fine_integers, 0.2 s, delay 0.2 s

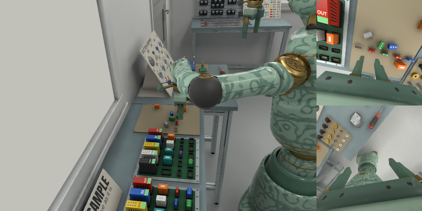R 393 -122 304, 0 0 -100, 0 -100 0, 110. L 429 369 58, -1 1 -100, 60 -80 -1, 31. Base. Camera -103 999 621, 62 -58 -53, -71 -70 -6
39287,-12246,30416,31402,3,-6,11000,42855,36934,5769,-29697,-9834,17,3070,0,0,0

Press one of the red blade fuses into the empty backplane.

39280,-12244,30413,31416,2,-14,11000,49100,31393,5351,-29792,-9863,-97,3070,6,17,-4
